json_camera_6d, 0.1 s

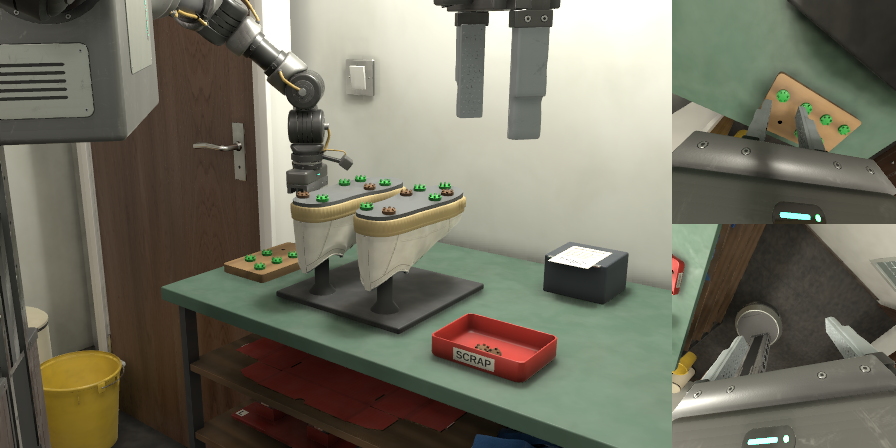R 119 -85 559, 2 96 26, 13 26 -96, 110. L -59 -5 1618, 2 97 26, -39 25 -89, 34. Camera 508, -2 -96 -26
{"right": {"position": [0.119, -0.085, 0.559], "rotation": [0.991, -0.051, 0.124, 0.133, 0.260, -0.956], "gripper": 0.110}, "left": {"position": [-0.059, -0.005, 1.618], "rotation": [0.922, 0.087, -0.377, -0.386, 0.245, -0.889], "gripper": 0.034}}

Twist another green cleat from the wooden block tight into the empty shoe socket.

{"right": {"position": [0.119, -0.085, 0.559], "rotation": [0.991, -0.051, 0.124, 0.133, 0.260, -0.956], "gripper": 0.110}, "left": {"position": [-0.060, 0.017, 1.626], "rotation": [0.923, 0.086, -0.375, -0.384, 0.250, -0.889], "gripper": 0.034}}
